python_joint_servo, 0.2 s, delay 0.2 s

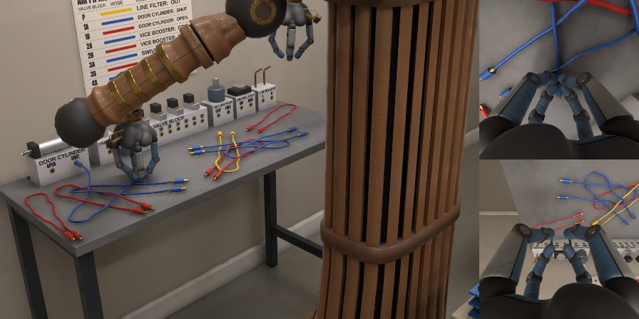R joints 70 61 -72 125 70 -115 -1, 570 -367 274, 11 1 -99, 70 71 8, 33, tips 0 -26 178, 26 0 179, 0 26 179, -26 0 179. L joints 60 61 -102 107 59 -88 -63, 600 262 18, 0 0 -100, 40 92 0, 2, tips 0 11 179, 13 -3 179, 3 -11 173, -11 2 174. Torso joints 384. Base. Camera -836 1109 766, 69 -60 -40, -67 -74 -4
right.servo_j([1.219, 1.073, -1.248, 2.181, 1.215, -2.013, -0.023])
right.gripper.move(0.033)
right.move_thumb(0.000, -0.026, 0.178)
right.move_index(0.026, 0.000, 0.179)
right.move_middle(0.000, 0.026, 0.179)
right.move_ring(-0.026, 0.000, 0.179)
left.servo_j([1.053, 1.071, -1.788, 1.874, 1.026, -1.531, -1.098])
left.gripper.move(0.002)
left.move_thumb(0.000, 0.011, 0.179)
left.move_index(0.013, -0.003, 0.179)
left.move_middle(0.003, -0.011, 0.173)
left.move_ring(-0.011, 0.002, 0.174)
torso.move(0.384)
base.move(0.000, 0.000, 0.000)

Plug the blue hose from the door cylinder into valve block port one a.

right.servo_j([1.220, 1.073, -1.248, 2.182, 1.216, -2.013, -0.023])
left.servo_j([1.054, 1.103, -1.764, 1.912, 1.062, -1.556, -1.078])
left.gripper.move(0.000)
left.move_thumb(0.000, -0.006, 0.168)
left.move_index(-0.013, 0.000, 0.163)
left.move_middle(0.000, 0.003, 0.166)
left.move_ring(0.002, 0.000, 0.166)
